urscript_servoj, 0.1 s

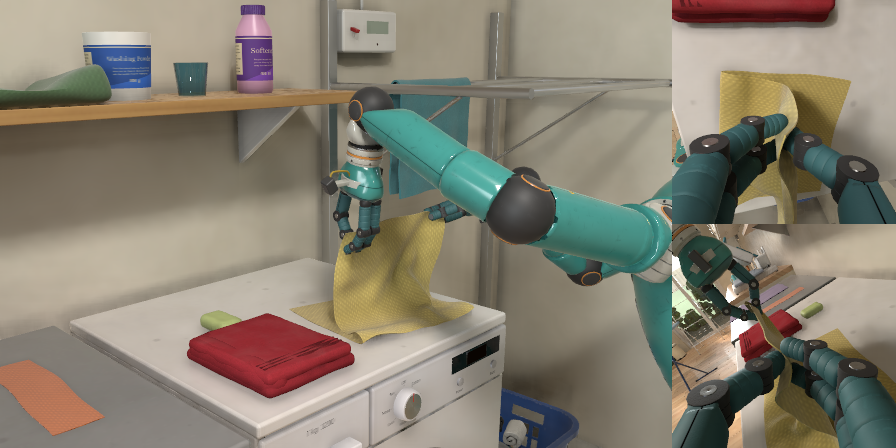R joints 88 -2 -31 100 37 -59 119, 452 313 1020, 25 95 -18, 86 -30 -40, 0, tips 0 -6 146, 12 5 147, -12 7 148. L joints -24 106 78 82 -78 101 1, 453 541 1009, 21 -3 -98, 97 -9 21, 0, tips 0 5 147, 12 -5 147, -12 -4 148. Torso joints 334. Camera -362 1394 1317, 69 -69 -23, -71 -71 0
servoj([1.5319, -0.0410, -0.5361, 1.7424, 0.6527, -1.0299, 2.0722]) # right
rq_move(255) # right
set_thumb([0.000, -0.006, 0.146]) # right
set_index([0.012, 0.005, 0.147]) # right
set_middle([-0.012, 0.007, 0.148]) # right
servoj([-0.4180, 1.8543, 1.3565, 1.4335, -1.3528, 1.7680, 0.0102]) # left
rq_move(255) # left
set_thumb([0.000, 0.005, 0.147]) # left
set_index([0.012, -0.005, 0.147]) # left
set_middle([-0.012, -0.004, 0.148]) # left
set_torso([0.334])

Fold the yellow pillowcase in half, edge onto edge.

servoj([1.5707, -0.0071, -0.5741, 1.8022, 0.6756, -1.0162, 2.0123]) # right
set_thumb([0.000, 0.010, 0.138]) # right
set_index([0.012, -0.006, 0.142]) # right
set_middle([-0.012, -0.006, 0.142]) # right
servoj([-0.3587, 1.7691, 1.4237, 1.5164, -1.3742, 1.8353, 0.0364]) # left
set_thumb([0.000, -0.012, 0.138]) # left
set_index([0.012, 0.006, 0.141]) # left
set_middle([-0.012, 0.010, 0.142]) # left
